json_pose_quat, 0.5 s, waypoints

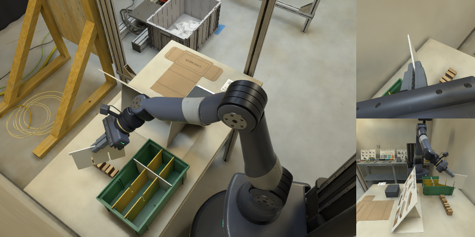R 634 -18 264, 69 46 -55, 51 -86 -7, 2. Base. Camera 279 384 1143, 10 -54 -84, -98 -18 -1
{"arm": {"position": [0.634, -0.018, 0.264], "rotation": [0.156, -0.853, -0.219, -0.448], "gripper": 0.002}, "base": [0.000, 0.000, 0.000]}

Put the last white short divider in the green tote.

{"arm": {"position": [0.576, 0.013, 0.264], "rotation": [0.031, -0.881, 0.034, -0.471], "gripper": 0.000}}
